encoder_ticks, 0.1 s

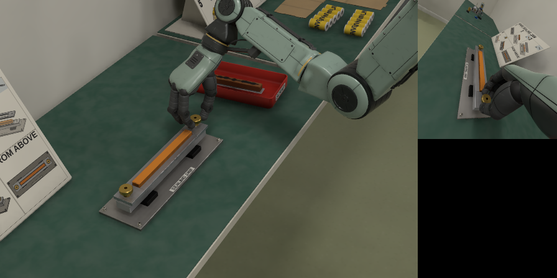R joints -2 23 83 36 -96 -71, 617 142 928, 0 0 -100, 18 98 0, 21, tips 20 37 148, 31 77 150, 8 77 150, -13 52 67. Torso joints 740. Camera -263 870 1737, 60 -52 -61, -68 -74 -4
2027,2315,2993,2460,955,1245,21,20,37,148,31,77,150,8,77,150,-13,52,67,740

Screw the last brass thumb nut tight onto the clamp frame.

2027,2314,2991,2460,958,1244,6,19,45,147,30,75,149,8,72,148,-13,52,67,740
